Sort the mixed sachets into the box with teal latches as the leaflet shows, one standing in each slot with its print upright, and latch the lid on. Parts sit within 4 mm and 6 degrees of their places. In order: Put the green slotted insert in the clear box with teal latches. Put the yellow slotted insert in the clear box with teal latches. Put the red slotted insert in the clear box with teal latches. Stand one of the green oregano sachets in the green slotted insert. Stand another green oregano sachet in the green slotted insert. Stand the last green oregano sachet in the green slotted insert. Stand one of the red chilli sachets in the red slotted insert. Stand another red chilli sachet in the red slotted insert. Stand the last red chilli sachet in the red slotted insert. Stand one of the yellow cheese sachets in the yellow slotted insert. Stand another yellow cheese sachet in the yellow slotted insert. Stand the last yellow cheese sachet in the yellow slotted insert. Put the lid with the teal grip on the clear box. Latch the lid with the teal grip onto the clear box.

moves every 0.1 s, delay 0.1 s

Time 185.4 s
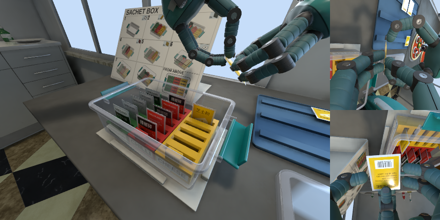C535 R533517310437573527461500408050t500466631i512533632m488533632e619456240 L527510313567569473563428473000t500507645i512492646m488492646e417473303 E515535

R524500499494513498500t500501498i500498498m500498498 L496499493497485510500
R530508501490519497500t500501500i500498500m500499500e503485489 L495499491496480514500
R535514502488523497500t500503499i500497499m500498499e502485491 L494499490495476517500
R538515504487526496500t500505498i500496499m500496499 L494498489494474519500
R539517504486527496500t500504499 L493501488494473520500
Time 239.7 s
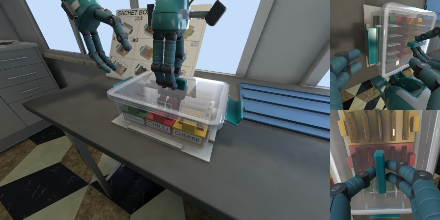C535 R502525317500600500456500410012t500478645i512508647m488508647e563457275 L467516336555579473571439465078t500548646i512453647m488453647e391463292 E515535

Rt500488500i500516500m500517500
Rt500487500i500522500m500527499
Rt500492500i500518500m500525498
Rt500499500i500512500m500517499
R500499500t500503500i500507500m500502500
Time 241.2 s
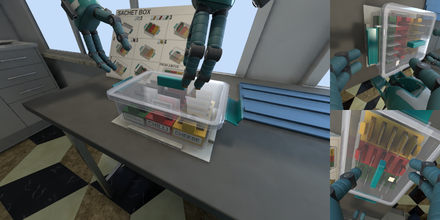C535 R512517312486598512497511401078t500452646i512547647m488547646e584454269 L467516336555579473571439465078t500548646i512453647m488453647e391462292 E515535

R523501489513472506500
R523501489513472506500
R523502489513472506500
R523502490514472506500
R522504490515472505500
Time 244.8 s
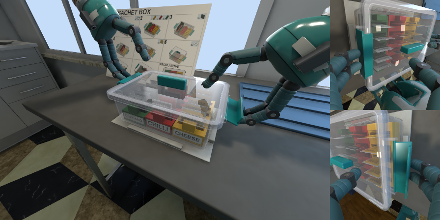C535 R530530305445579528570562465078t500452646i512547647m488547646e619473241 L478520330555579473571439465079t500548646i512453647m488453647e394465293 E515535

R498485501 L480482510
R496486502 L478476511e495487496
R495488503 L477472512e496485496
R495491503 L479472511
R495495503 L483476509
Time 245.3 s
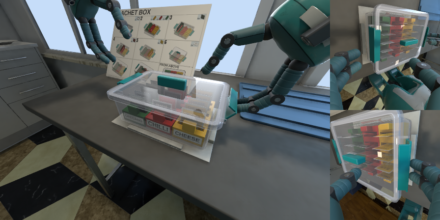C535 R528523306445579528570562465078t500452646i512547647m488547646e618470242 L467509336555579473571439465079t500548646i512453647m488453647e391460291 E515535

R496498502 L488484506
R498498501 L492489504
R504496498 L496494502
R509493495
R515488492
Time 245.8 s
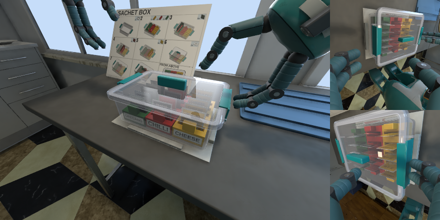C535 R528521306445579528570562465078t500452646i512547647m488547646e617469243 L462502338555579473571439465079t500548646i512453647m488453647e391457291 E515535

R519483490
R522476489
R522471488
R521472489
R517477491e507484483
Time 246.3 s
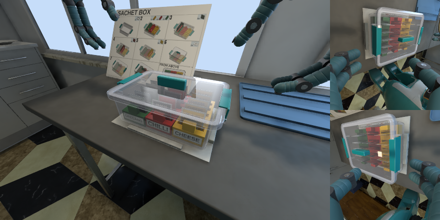C535 R538509300445579528570562465078t500452646i512547647m488547646e624463233 L462502338555579473571439465079t500548646i512453647m488453647e391457291 E515535

R512483494
R508489496
R504494498
hold
hold
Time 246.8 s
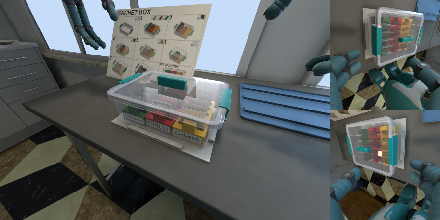C535 R543502298445579528570562465078t500452646i512547647m488547646e626457226 L462502338555579473571439465079t500548646i512453647m488453647e391457291 E515535

hold
hold
hold
hold
hold
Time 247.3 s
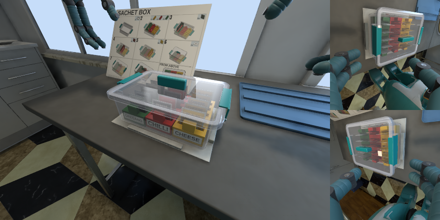C535 R543502298445579528570562465078t500452646i512547647m488547646e626457226 L462502338555579473571439465079t500548646i512453647m488453647e391457291 E515535

hold
hold
hold
hold
hold
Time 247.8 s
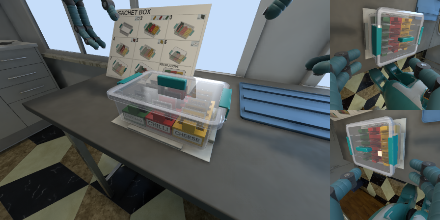C535 R543502298445579528570562465078t500452646i512547647m488547646e626457226 L462502338555579473571439465079t500548646i512453647m488453647e391457291 E515535

done
